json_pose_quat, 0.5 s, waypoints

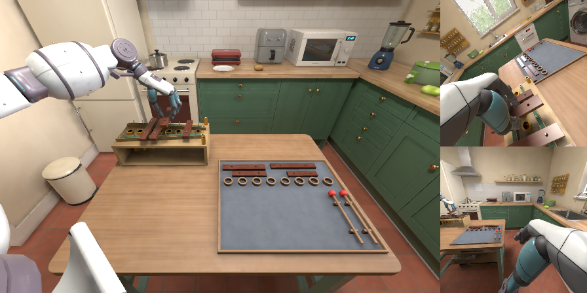R 401 -551 1152, -7 55 -83, 92 35 15, 119, tips 21 -13 152, 30 130 154, 6 130 155. L 579 664 1021, 1 -1 -100, -68 73 -1, 24, tips 22 -35 154, 34 -79 155, 9 -79 155. Base. Head 40 38. Camera 212 56 1370, 60 51 -61, 65 -76 0
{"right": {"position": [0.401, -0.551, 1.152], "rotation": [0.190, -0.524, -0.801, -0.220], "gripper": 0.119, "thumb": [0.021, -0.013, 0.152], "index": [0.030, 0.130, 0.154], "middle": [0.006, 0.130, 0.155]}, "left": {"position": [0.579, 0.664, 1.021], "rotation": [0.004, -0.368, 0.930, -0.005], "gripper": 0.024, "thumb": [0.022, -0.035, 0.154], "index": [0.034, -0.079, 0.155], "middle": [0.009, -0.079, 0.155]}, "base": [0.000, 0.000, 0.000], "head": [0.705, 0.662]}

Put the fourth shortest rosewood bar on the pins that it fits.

{"left": {"position": [0.578, 0.672, 0.985], "rotation": [0.001, -0.347, 0.938, 0.001], "gripper": 0.009, "thumb": [0.023, -0.045, 0.151], "index": [0.033, -0.073, 0.153], "middle": [0.009, -0.074, 0.153]}}
